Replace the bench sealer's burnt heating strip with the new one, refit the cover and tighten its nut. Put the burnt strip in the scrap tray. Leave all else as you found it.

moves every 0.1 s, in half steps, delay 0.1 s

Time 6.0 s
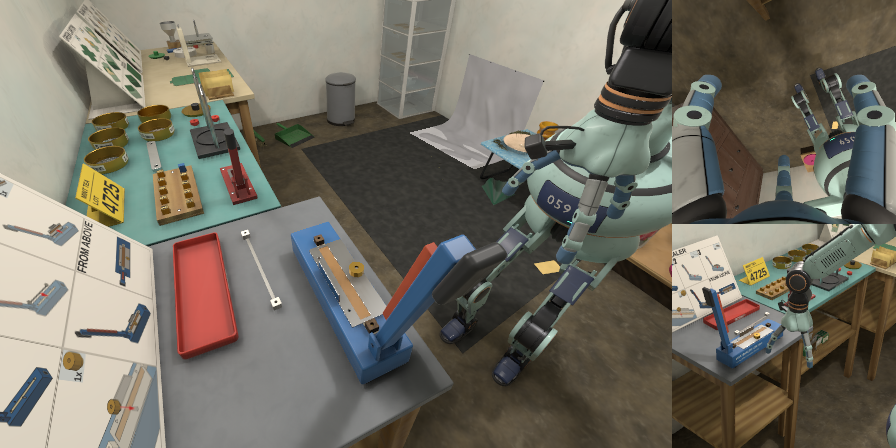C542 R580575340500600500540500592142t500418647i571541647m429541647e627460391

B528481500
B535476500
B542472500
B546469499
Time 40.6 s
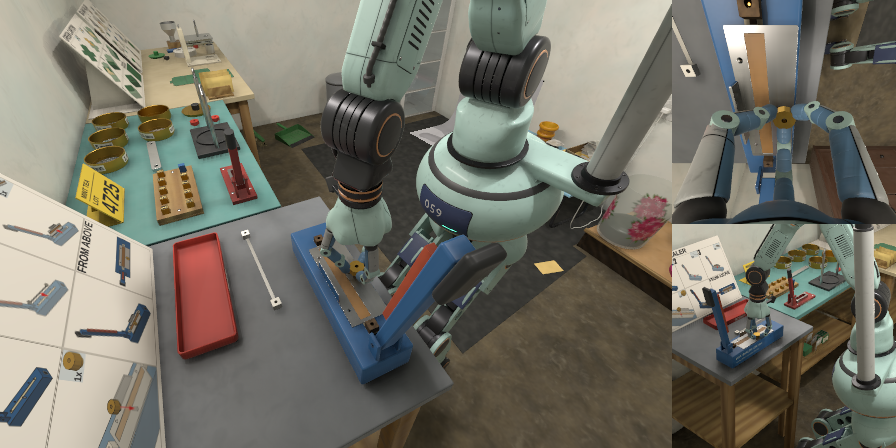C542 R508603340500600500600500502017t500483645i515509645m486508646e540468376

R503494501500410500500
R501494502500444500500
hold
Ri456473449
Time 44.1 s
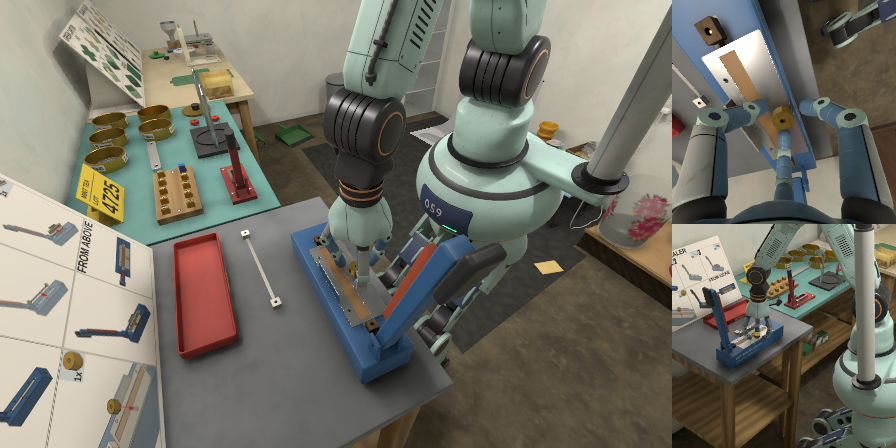C542 R508603340500600500586500448042t500471647i525514646m475515646e540468377

R500500500500606500500
R500500500500606500500
R500500500500604500500
R500500500500604500500
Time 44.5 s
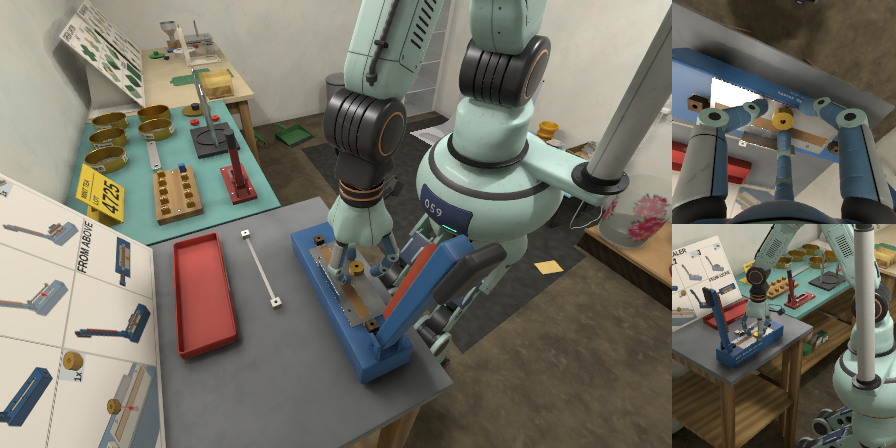C542 R508603340500600500522500402042t500471647i525514646m475515646e540468377

R500500500500604500500
R500500500500604500500
R500500500498606501500
R500500500498604501500
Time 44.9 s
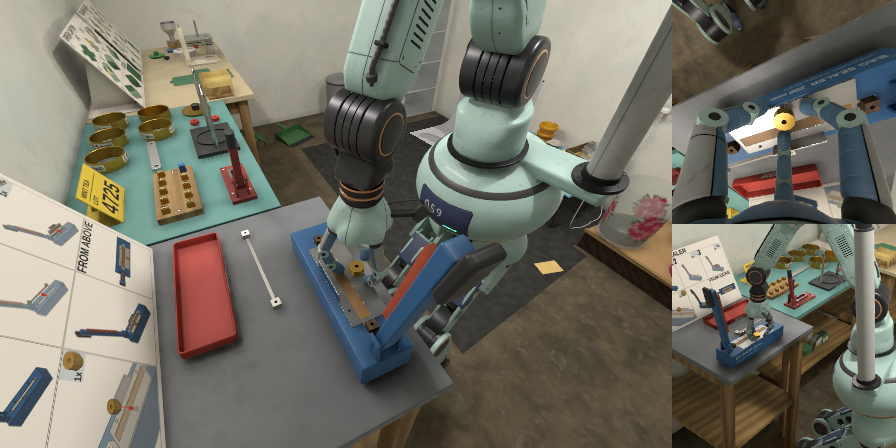C542 R508603340500600501446500416042t500471647i525514646m475515646e540468376

R500500500500606500500
R500500500499606498500
R500500500500604500500
R500500500500606500500
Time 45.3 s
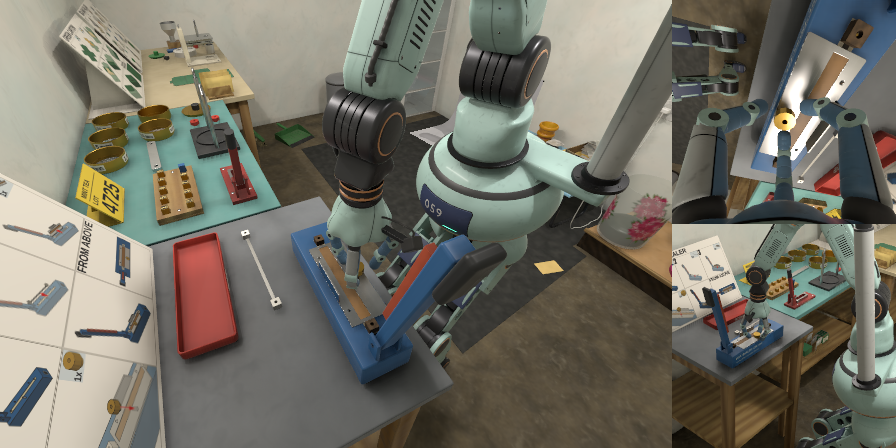C542 R508603340500600500402500481042t500471647i525514646m475515646e540468376

R500500500498604501500
R500500500498606501500
R500500500500606500500
R500500500500604500500
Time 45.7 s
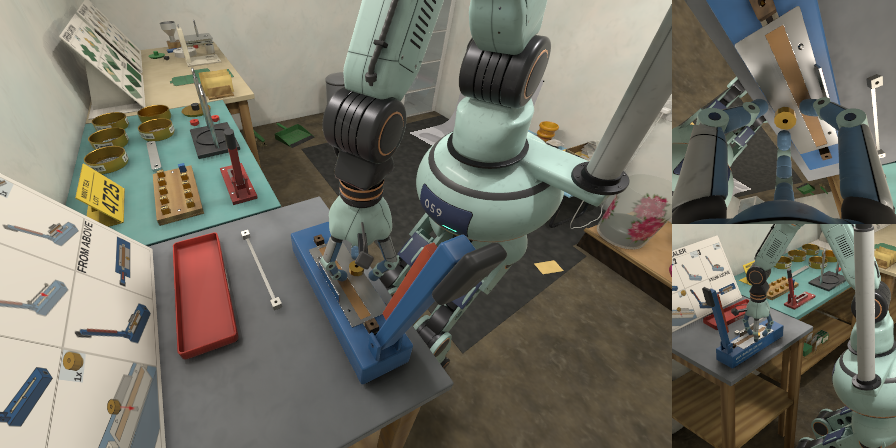C542 R508603340500600500418500557042t500471647i525514646m475515646e540468377

R500500500500604500500
R500500500500604500500
R500500500500606500500
R500500500500606500500
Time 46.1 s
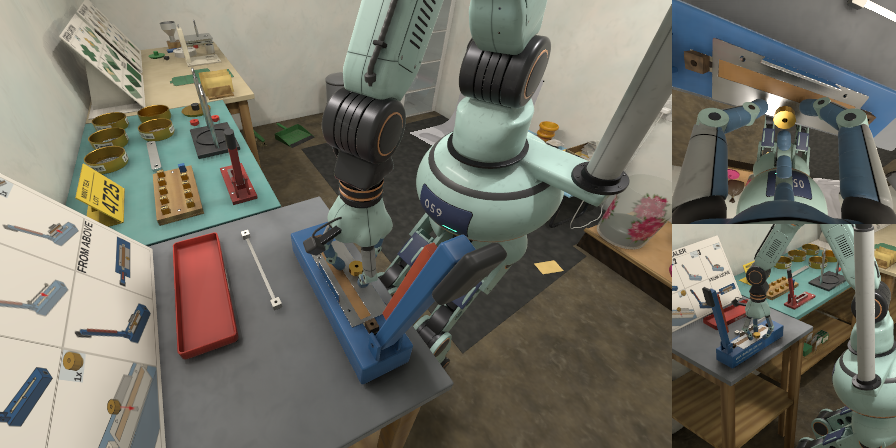C542 R508603340500600500484500599042t500471647i525514646m475515646e540468376

R500500500500598500500
R500500500500562500500
R500500500500522500500
hold
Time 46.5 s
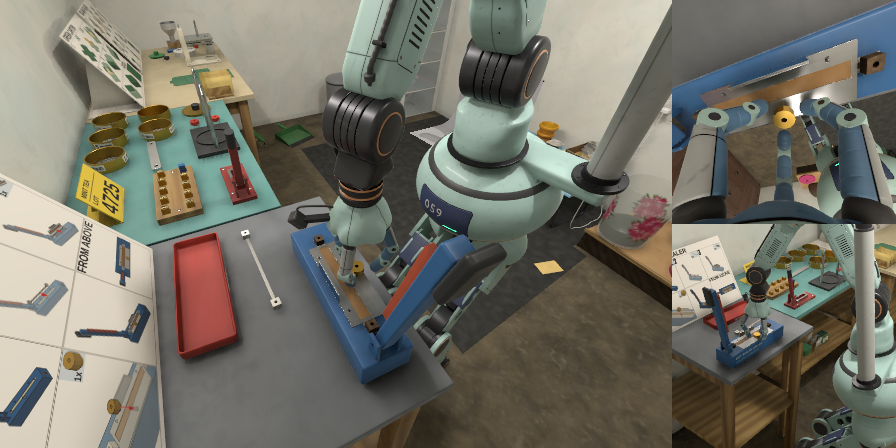C542 R508603340500600500540500592042t500471647i525514646m475515646e540468376

Rt500505500i496498500m504498500
hold
Rt500505500i496498500m504497500
Rt500505500i496498500m504497500
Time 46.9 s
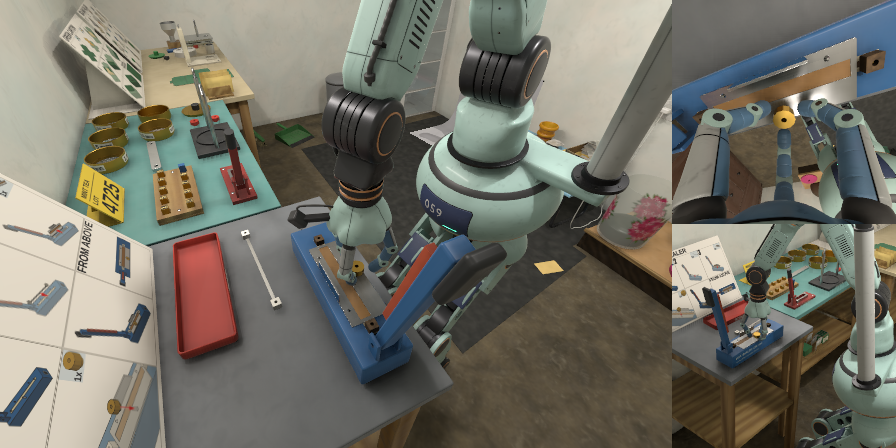C542 R508603340500600500540500591035t500475647i522513646m478513647e540468376

Rt500505500i496498500m504497500
Rt500505500i496498500m504498500
Rt500505500i496497500m504498500
Rt500500499i496497500m504498500
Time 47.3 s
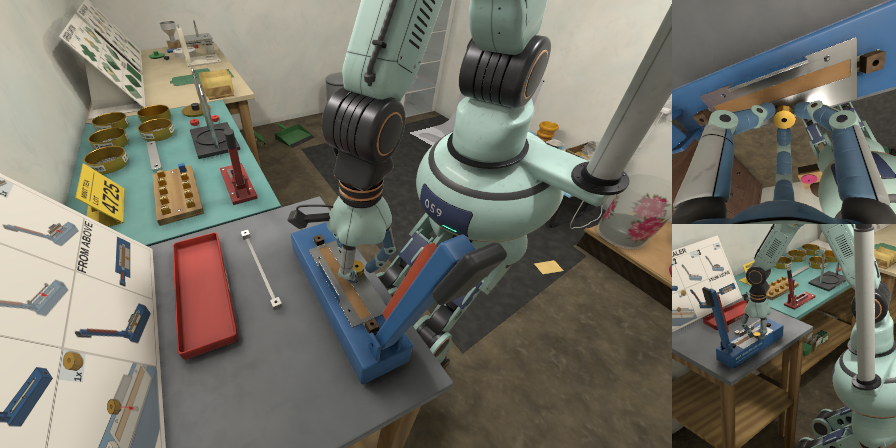C542 R508603340500600500540500592025t500480647i518511647m482510647e540468376

Rt500499500i500499500m504498500
Ri501500500m505497500
Rt500511496i488493494m511494494
Rt500527485i468482477m529483477
Rt500534478i461478466m537479465
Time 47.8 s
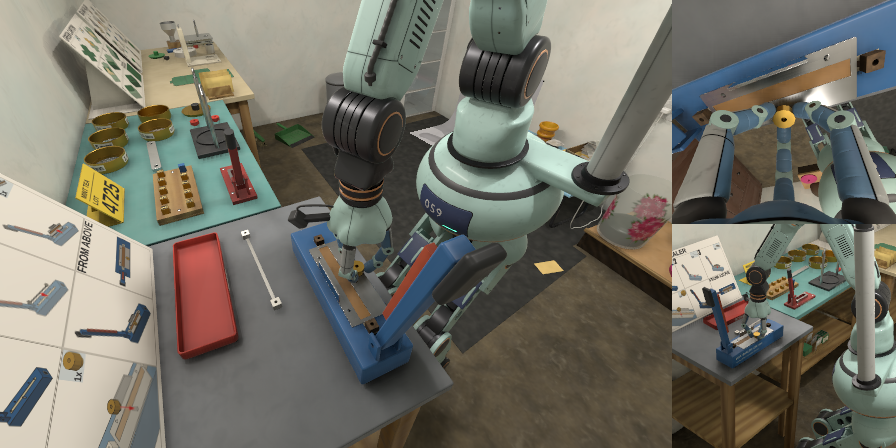C542 R508603340500600500540500592020t500481647i517509647m486508647e540468377

Rt500532479m536479467
hold
Ri463479468
hold
R500498500500492500500
R500498500500454500500
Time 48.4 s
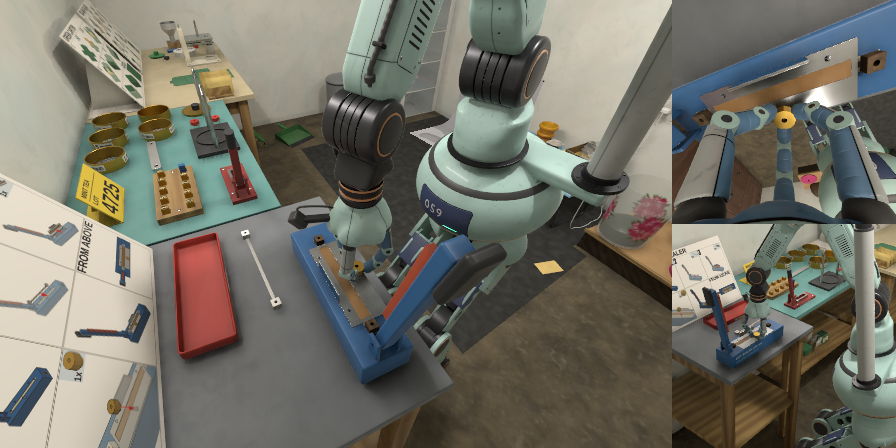C542 R508603340500600500539500592018t500483646i516509646m487508646e540468376

R500498500500414500500
R500498500500398500500t500532478i461477464m537479464
R500498500500394500500t500536474i458475458m541477458
R500496500500392500500t500538470i456473451m543476451
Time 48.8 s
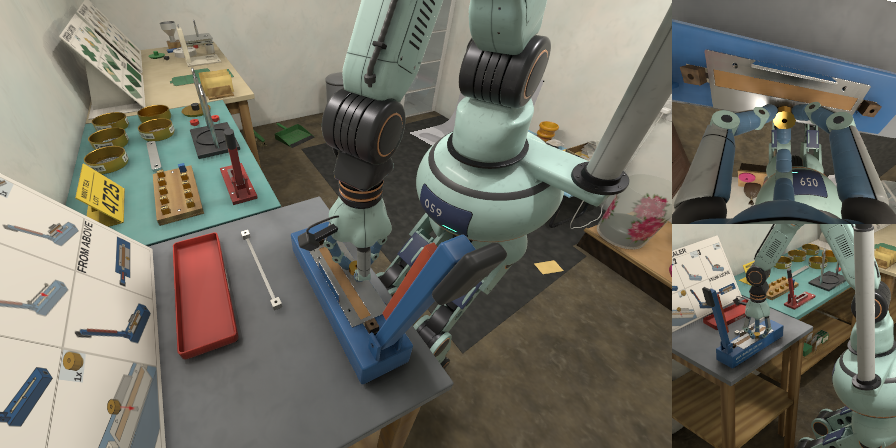C542 R508603340500600500477500597018t500483645i515510646m486508646e540468376

R500496500500392500500t500540468i455472448m544475448
R500496500500392500500i456472448
R500496500500392500500
R502496499500392500500
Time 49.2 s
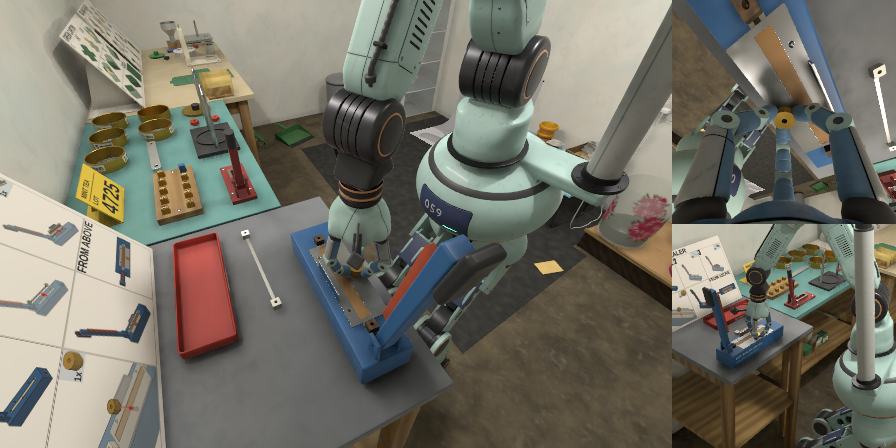C542 R508603340500600500413499549017t500483645i514511645m485507646e540468376

R502496499500394500500
R502496499500394500500i457471449m546477449
R502496499502392499500
R503496501502394499500
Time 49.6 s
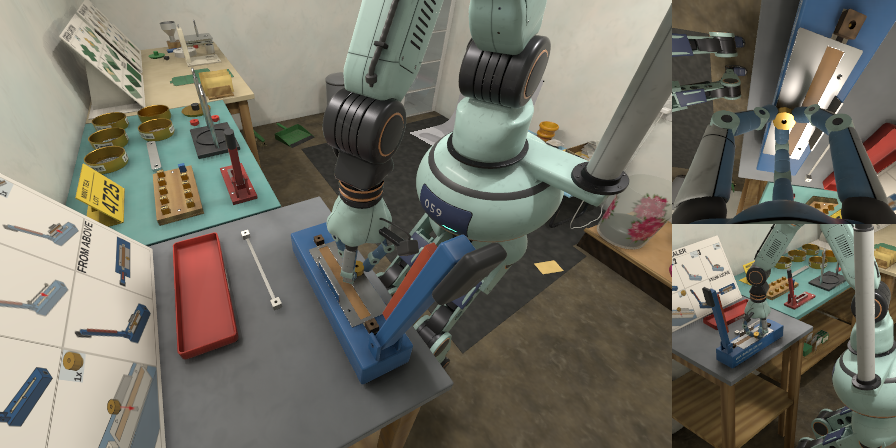C542 R508603340499600500405499470017t500483645i512512645m484506646e540468376

R502494499499392498500i459469449m547478448
R502494499499392498500
R503494501500392500500
R503494501500392500500
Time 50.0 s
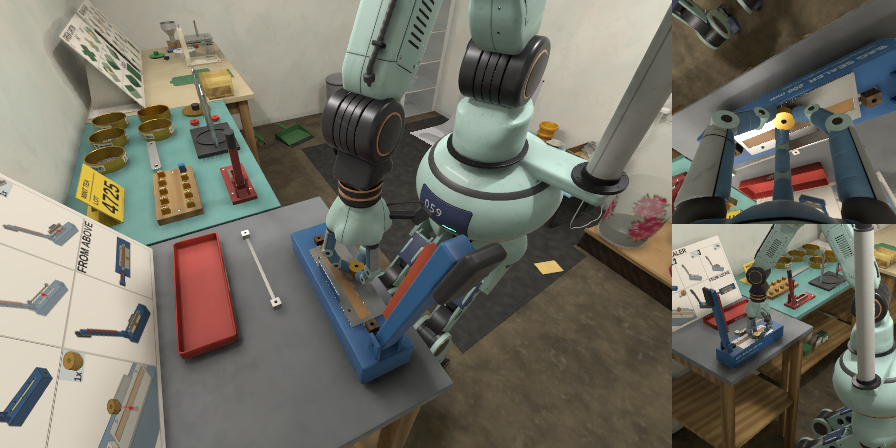C542 R508603340500600500458500409017t500483645i513511645m485506646e540468376

R503494501502394499500
R503494501502394499500t499540468m547479447
R503494501500392500500
R503494501500392500500
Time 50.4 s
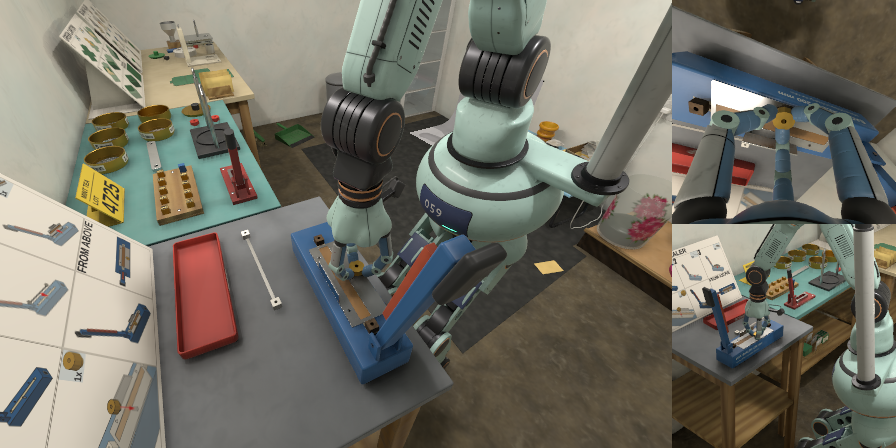C542 R508603340500600500537500407017t500483645i513510645m485507646e540468376

R503494501500392500500
R503494501500392500500
R503494501500394500500
R503494501502392499500
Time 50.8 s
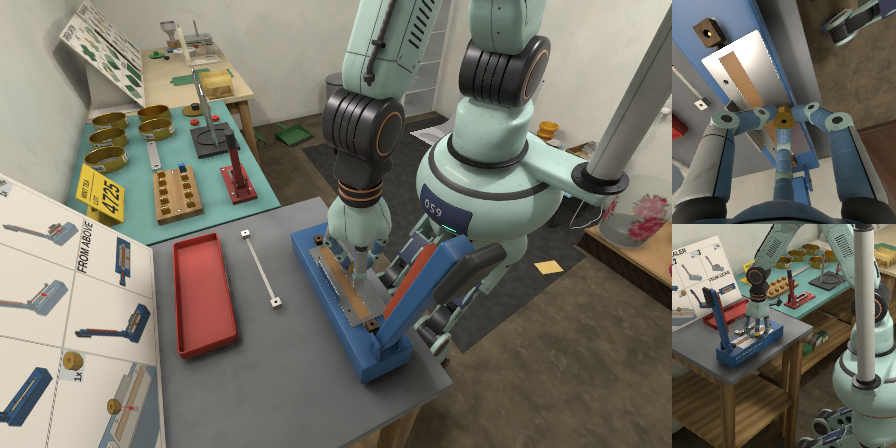C542 R508603340500600500594500465017t500483645i514509645m486508646e540468377

R503494501503394501500
R503494501500390500500
R503494501500400500500t499540468
R501494502500436500500
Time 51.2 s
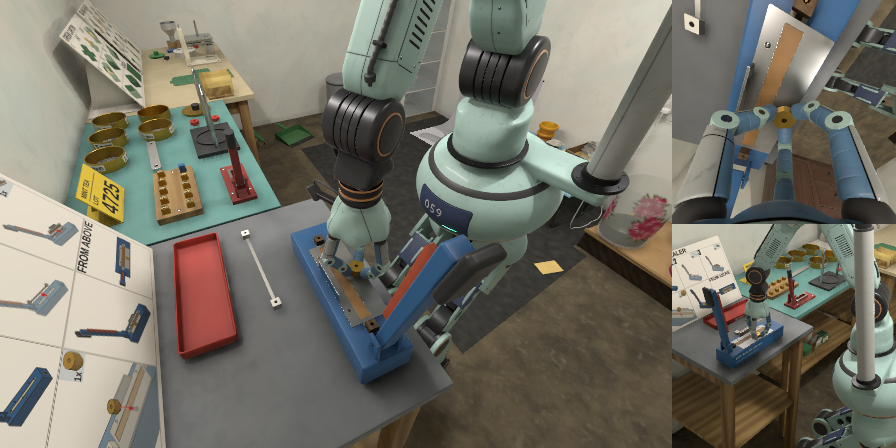C542 R508603340500600500590500544017t500483645i516508646m487509645e540468376

hold
Rt499540468i454474447m543475449
Rt499539468i453475447m542474450
Rt499538471i453477451m539473455
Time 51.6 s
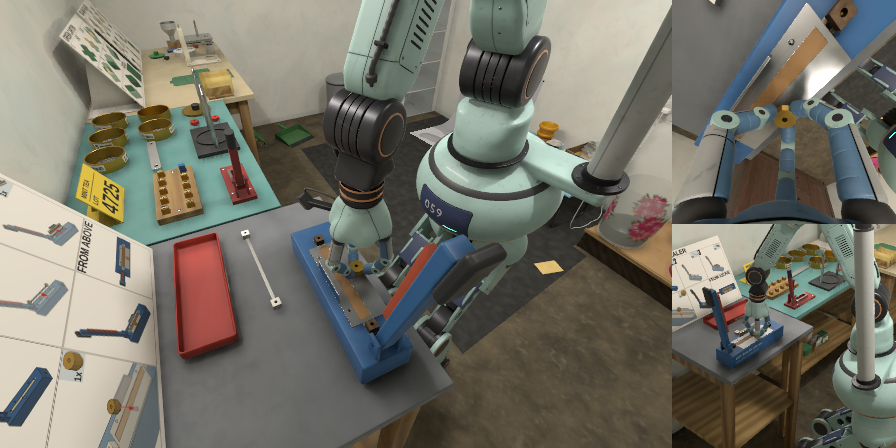C542 R508603340500600500580500559018t500483645i519505646m491512645e540468376

Rt499534476i455480459m533474464
R498496505t499525485i465484475m526481478
Rt500509496i486494494m510493494
Rt500499500i501500500m500501500
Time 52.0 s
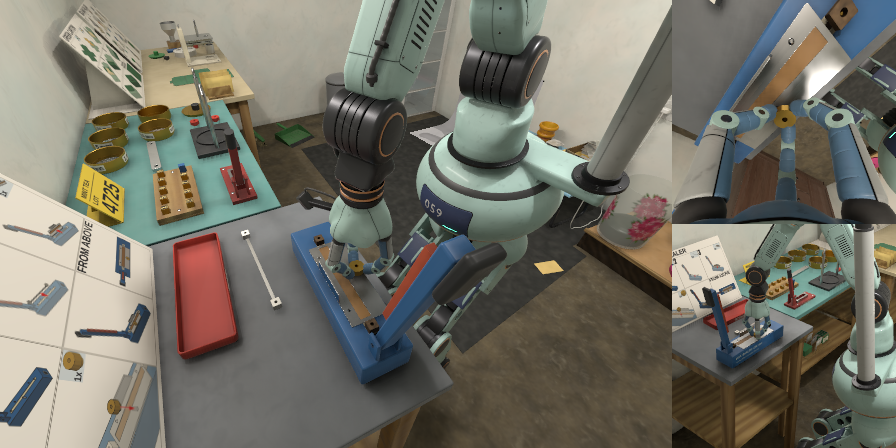C542 R508603340500600500580500559018t500483645i519506646m491512645e540468376

Rt500497500i503500500m499502500
R499498503t500496499i504501499m498503499
Rt500490500i508506500m488504500
Rt500489500i505507500m486504500
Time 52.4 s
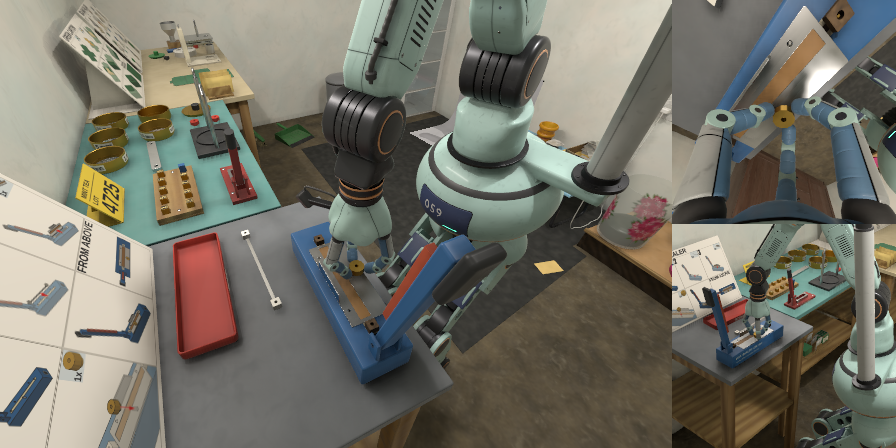C542 R508603340500600500581500559026t500478646i522506646m488515645e540468377

R500500500500500500500t500494501i503506500m488501501
R500500500500502500500t500499501i500504500m495499501
R500502500500516500500
R500502500500534500500t500501500
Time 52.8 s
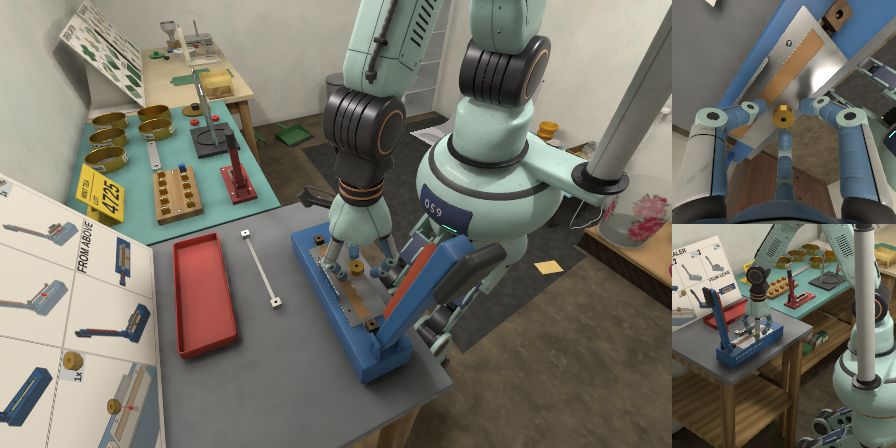C542 R508603340500600500582500557043t500470647i525514646m475516646e540468377

R500502500500564500500m500499500
R500500500500592500500
R500500500500604500500
R500500500500606500500
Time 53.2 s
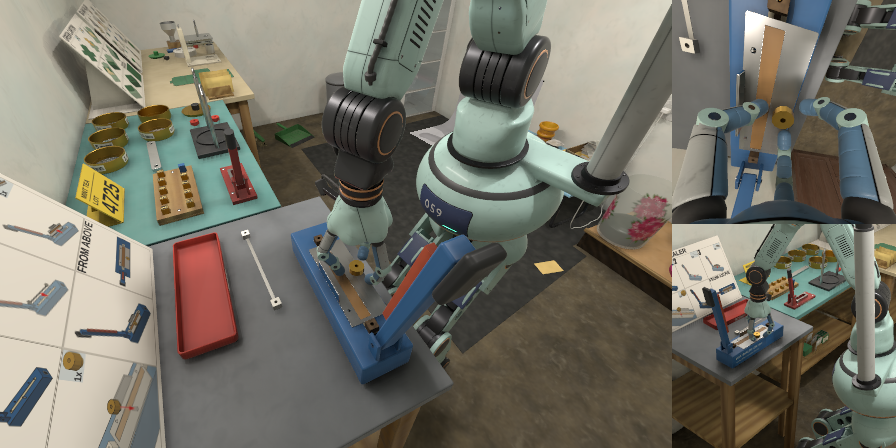C542 R508603340500600500600500506042t500471646i525514646m475515646e540468377

R500500500500604500500
R500500500500604500500
R500500500500606500500
R500500500500606500500
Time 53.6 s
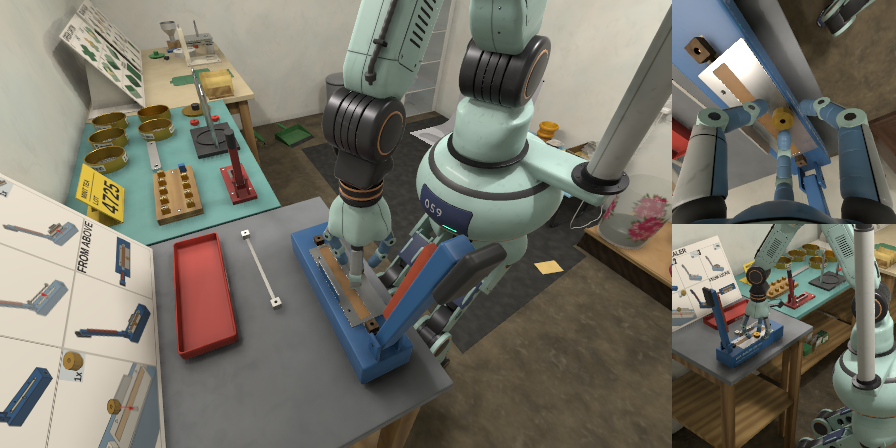C542 R508603340500600500574500433042t500471646i525514646m475515646e540468377

R500500500500606500500
R500500500500604500500
R500500500500606500500
R500500500500606500500
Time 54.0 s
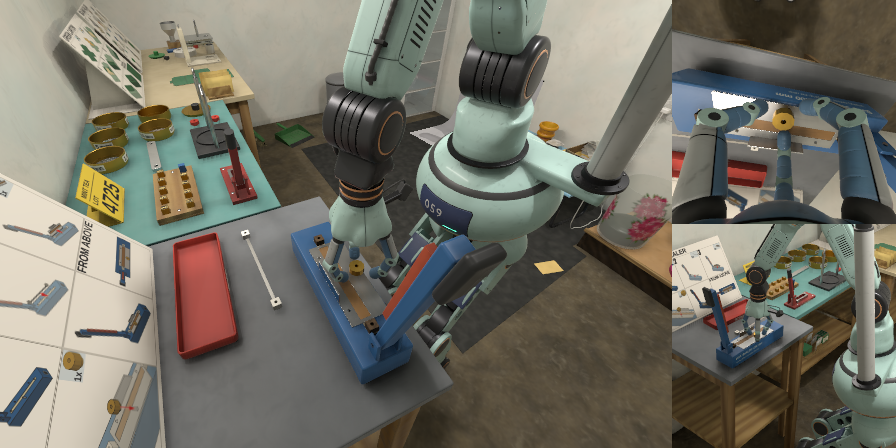C542 R508603340500600500503500400042t500471646i525514646m475515646e540468377

R500500500500606500500
R500500500500604500500
R500500500500606500500
R500500500498604501500
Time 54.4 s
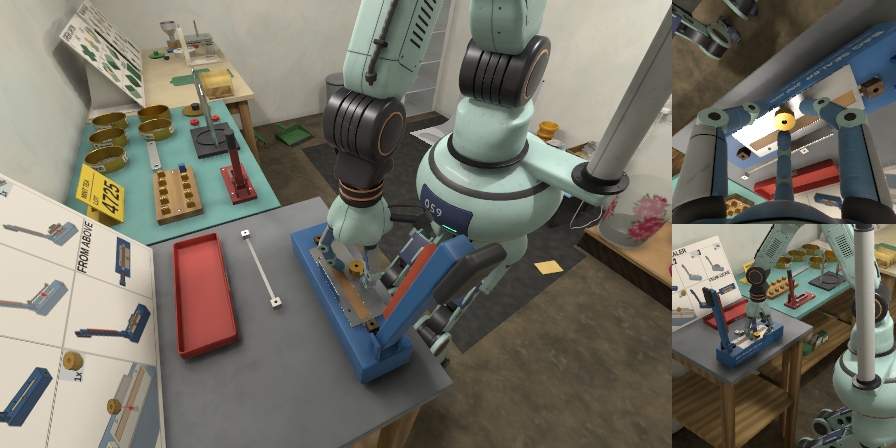C542 R508603340500600500430500429042t500471646i525514646m475515646e540468377

R500500500498604501500
R500500500500604500500
R500500500500604500500
R500500500500606500500
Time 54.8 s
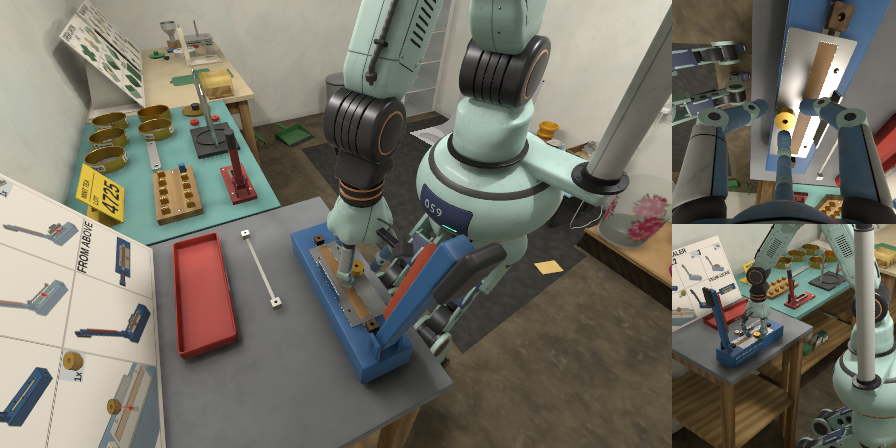C542 R508603340500600500400500501042t500471646i525514646m475515646e540468377

R500500500500606500500
R500500500500604500500
R500500500500604500500
R500500500498606501500
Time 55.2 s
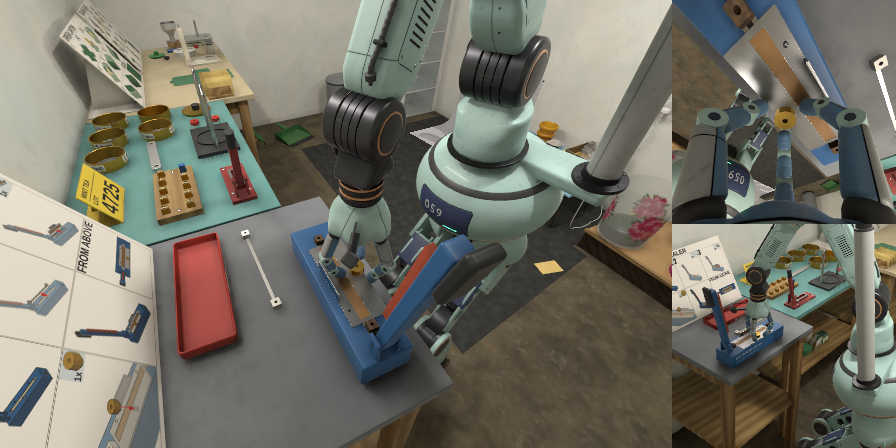C542 R508603340500600500431500572042t500471646i525514646m475515646e540468377

R500500500498606501500
R500500500500606500500
R500500500500606500500
R500500500500598500500
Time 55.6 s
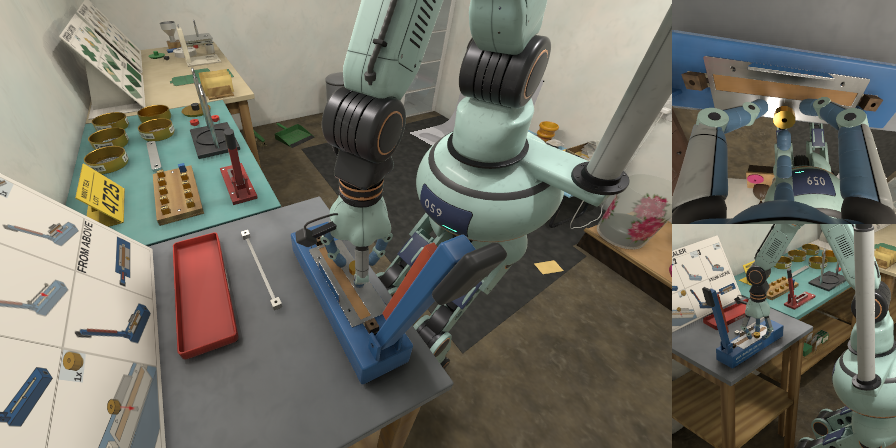C542 R508603340500600500504500600042t500471646i525514646m475515646e540468377

R500500500500562500500
R500500500500520500500
hold
Rt500505500i496498500m504497500
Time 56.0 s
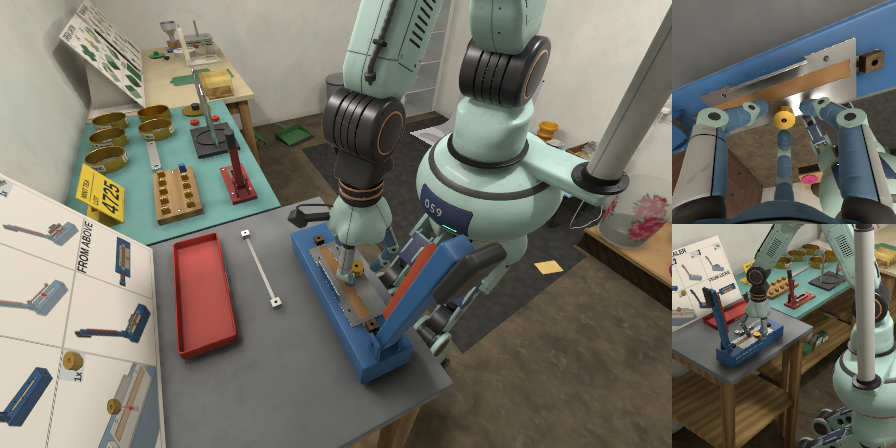C542 R508603340500600500541500591042t500471646i525514646m475515646e540468377

hold
Ri496498500
Rt500505500i496498500m504498500
Ri496498500m504498500
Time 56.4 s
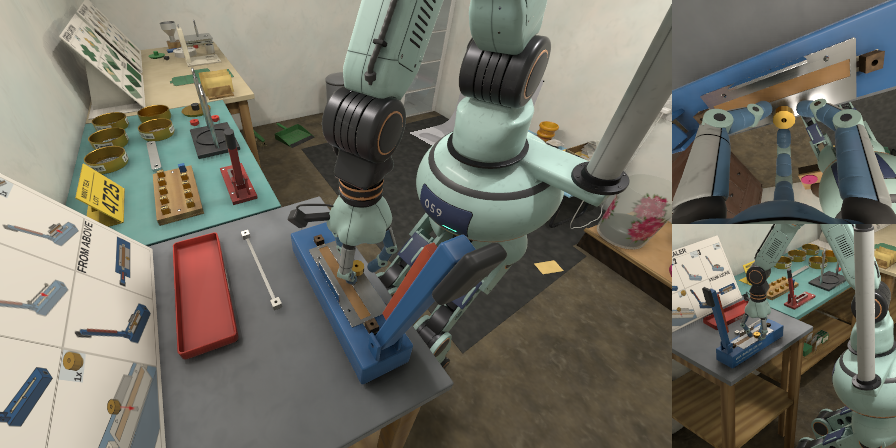C542 R508603340500600500541500591033t500476646i521512646m479512646e540468377

Rt500505500i496498500m504498500
Rt500505500i496498500m504498500
Rt500500501i496498500m504498500
Rt500499500i500499500m504498500
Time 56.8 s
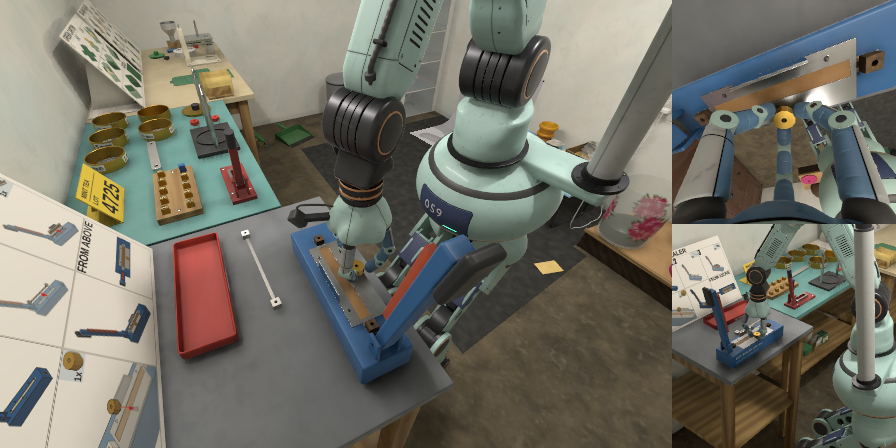C542 R508603340500600500540500591024t500480647i518511647m483510647e540468377

Rt500502499i499499499m501499499
Rt500512495i488493494m511494494
Rt500520491i478488487m520488487
hold
Ri480487488
hold
Rm519490489
hold
R500498500500492500500
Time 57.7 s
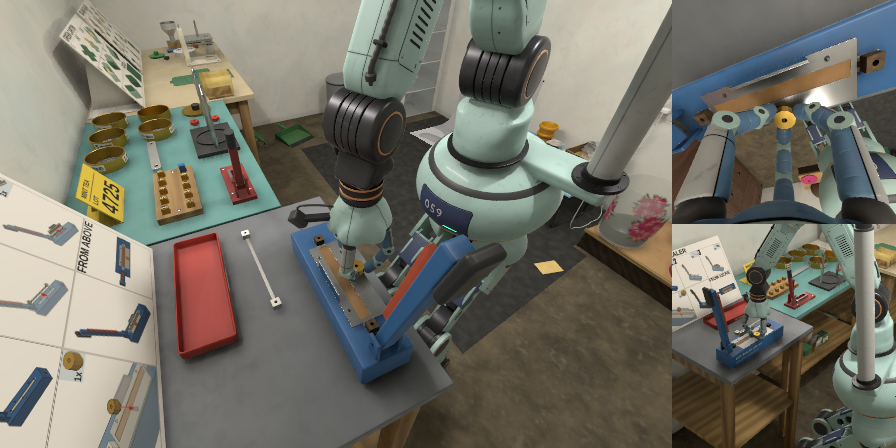C542 R508603340500600500540500591020t500482646i516510646m485508646e540468377

R500498500500454500500
R500498500500414500500
R500498500500398500500t500518491i480485487m520489488
R500498500500392500500t500520489i477483484m523488485
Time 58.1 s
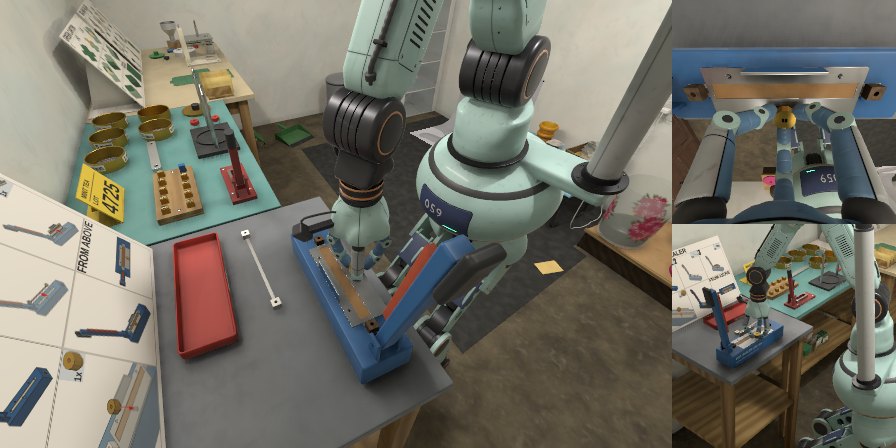C542 R508603340500600500498500600020t500482646i516511646m485508646e540468377

R500498500500392500500t500522488i475481482m525486483
R500498500500392500500t500523487i473480480m526485482
R500498500500394500500
R499498498500392500500m526486482
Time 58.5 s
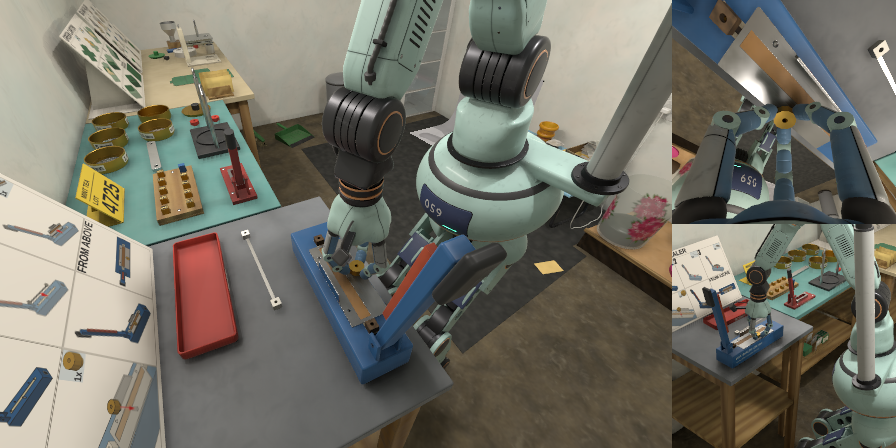C542 R508603340500600500425500566019t500483646i516511646m486508646e540468377

R501496497500392500500
R501496497500390500500
R501496497500390500500
R501496497500392500500
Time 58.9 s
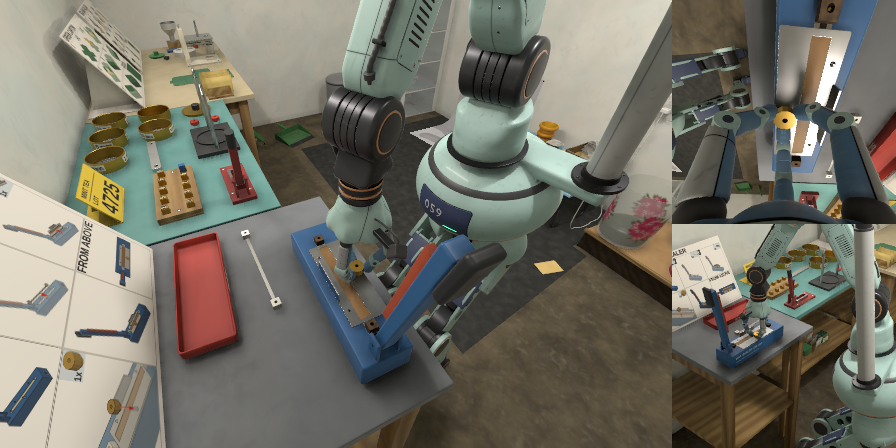C542 R508603340500600500401500490019t500483646i516511646m485508646e540468377

R502498499500392500500
R502500499500392500500i474479480m527487482
R502500499500392500500
R504498498500392500500
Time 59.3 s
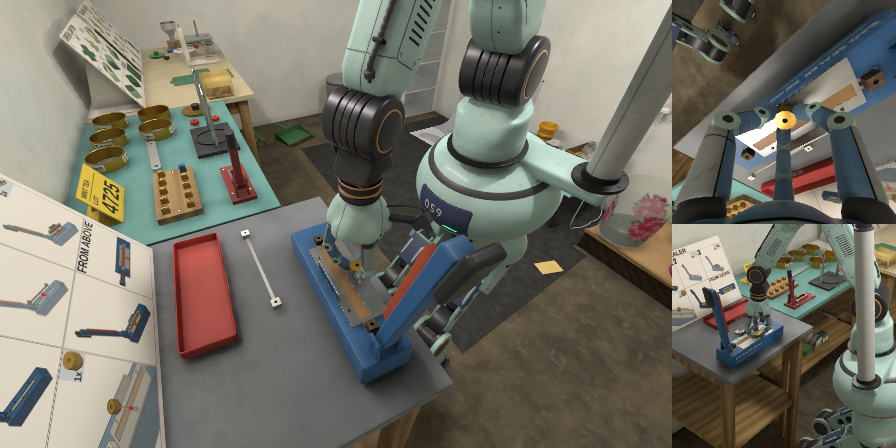C542 R508602340500600500440500420019t500483646i516511646m485508646e540468377

R504498498502394499500
R504500498502394499500
R504500500500390500500
R504500500500390500500i474479480m527488482
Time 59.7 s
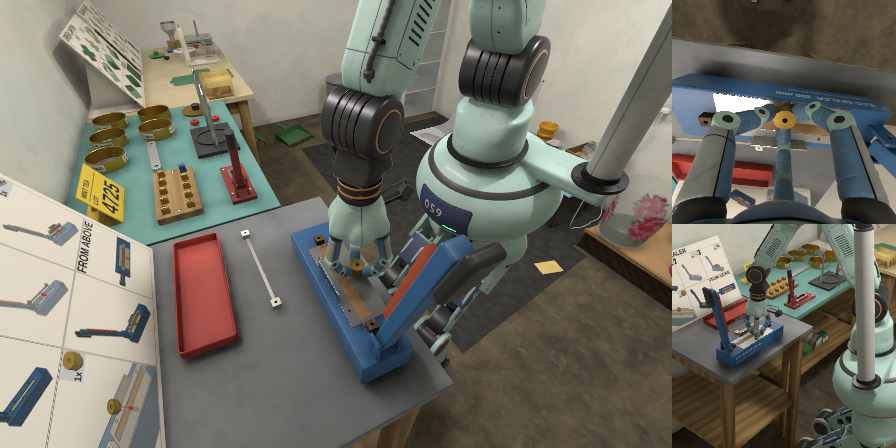C542 R507602340500600500517500402019t500483646i516510646m486508645e540468377

R504498500500392500500
R503498501502392499500
R504500503502392499500
R504500503500392500500
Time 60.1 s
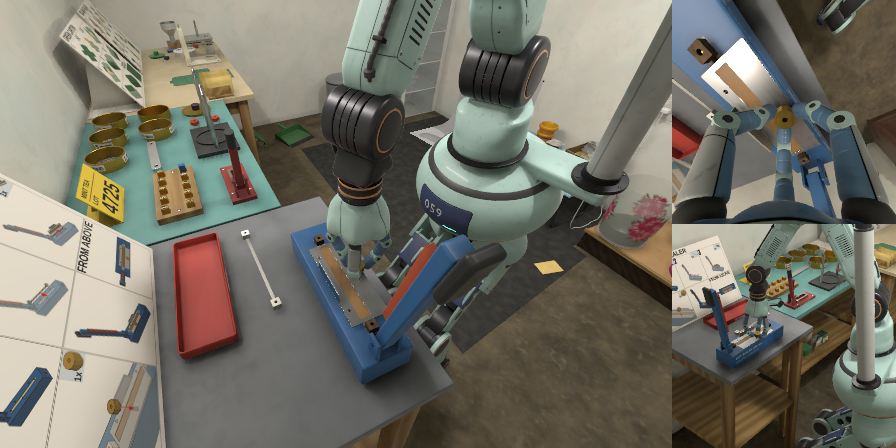C542 R507602340500600500584500445019t500483646i517509646m487508645e540468377

R504500503500390500500m525488483
R504500503502394499500
R502500504502394499500
R502500504500400500500
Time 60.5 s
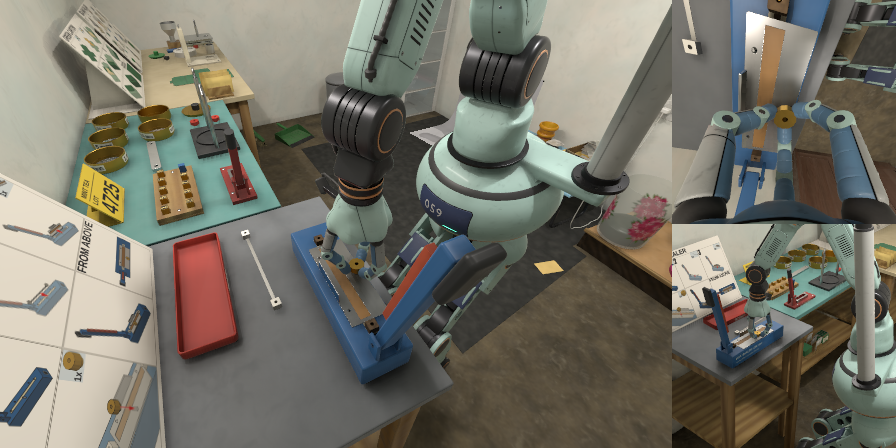C542 R508602340500600500597500524019t500483646i517509646m487508645e540468377

R502498504500436500500
hold
Rm524488484
hold
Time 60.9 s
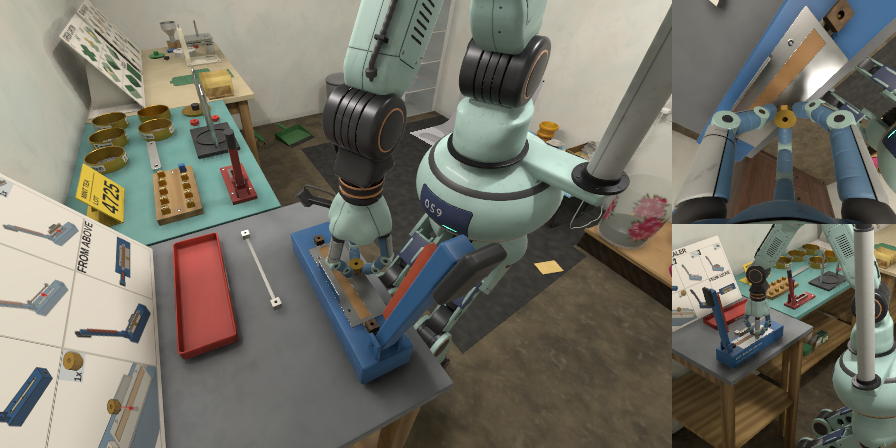C542 R508602340500600500580500559019t500483646i518509646m487509645e540467377

hold
R499496503
R499490503
R502486504t501523487i472482479m523487485
R501488502t501523487i470484479m522484485
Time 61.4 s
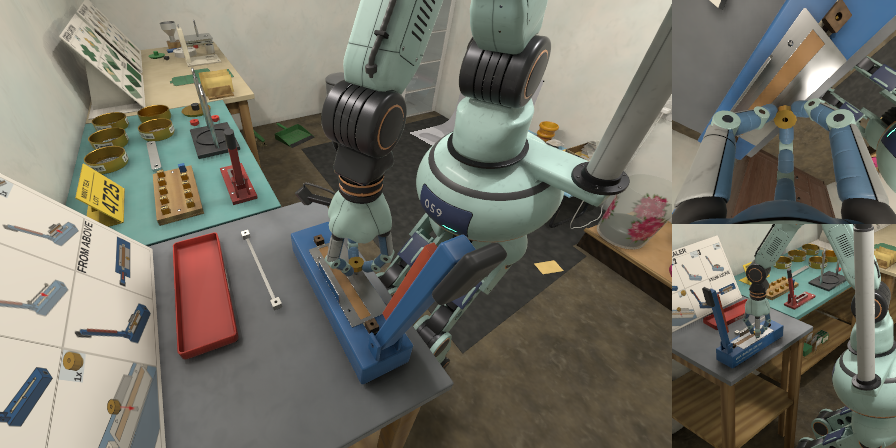C542 R508601340500600500581500559019t500483646i519505646m490512645e541467378

R500490500t501519490i471490483m514483489
R498486501t501519490i470491483m514482489
R493476513500508500500t501520489i470491482m515481488
R486468528500516500500t501520489i470490482m517481487
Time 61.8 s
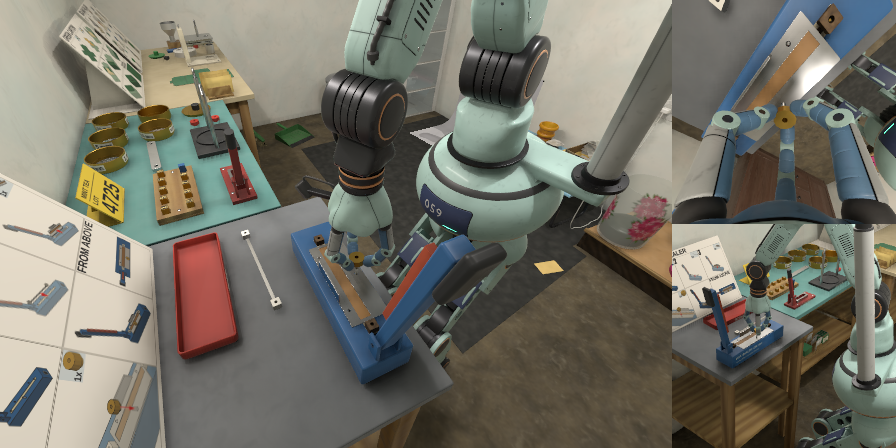C542 R508598341500600500581500558019t500483646i518506646m488511645e542466379

R476480543500522500500
R466494555500526500500t501518491i476489486m518484487
R462502559502528499500t501516492i480490488m518486488
R463502561502528499500t501516492i482489488m520487487
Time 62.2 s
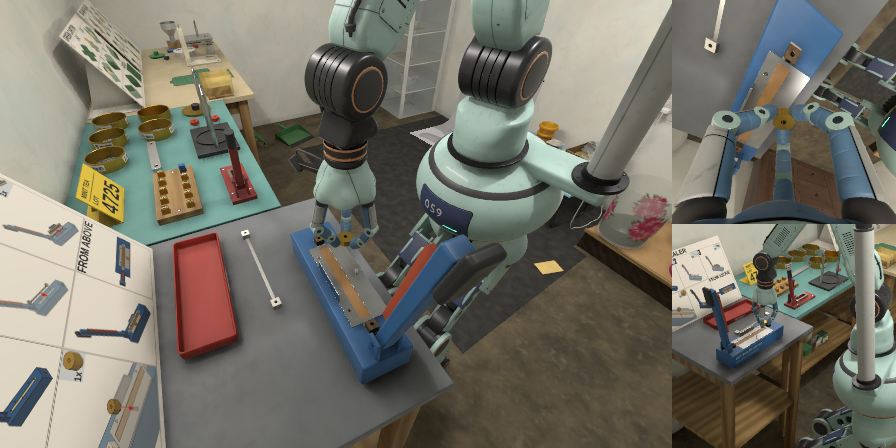C542 R502594351500600500590500543019t500483646i514509646m483508647e544463385

R463502561501528502500t501517491i481488487m522487486
R464502560501528502500t501516492i482488489m521488487
R464502559501528502500t501518491i479487487m523486485
R462502559500528500500t501520489i477486484m526484482
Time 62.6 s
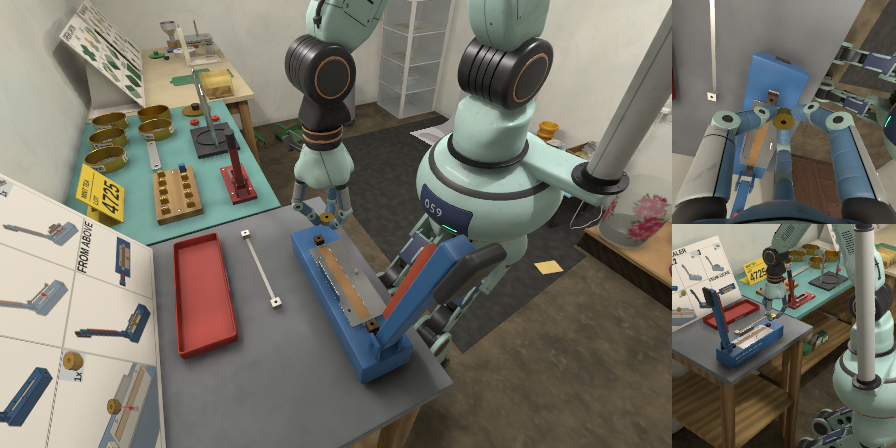C542 R494595364500600500597500523019t500483646i514509646m484509647e541463389

R462502559502526499500t501522487i474485481m528482479
R462502559503528501500t501520489i476486484m525484482
R464502559501528502500t501522487i474485481m527483480
R467504557501526502500t501522487
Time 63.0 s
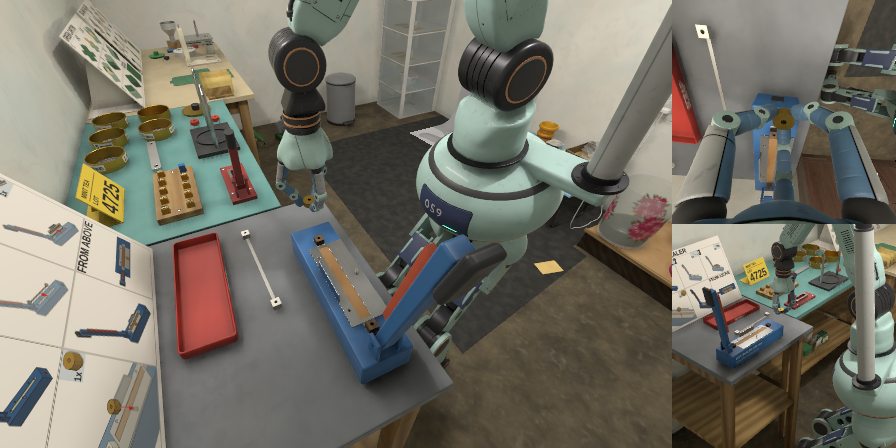C542 R485595377500600500600500501019t500483646i515509646m484509646e537464392

R472514545503520501500t501520489i476487484m525484483
R480526531502512499500t501517492i480489488m521486487
R486532524500508500500t501515492i481490489m520487487
R489532522501508502500t501515492
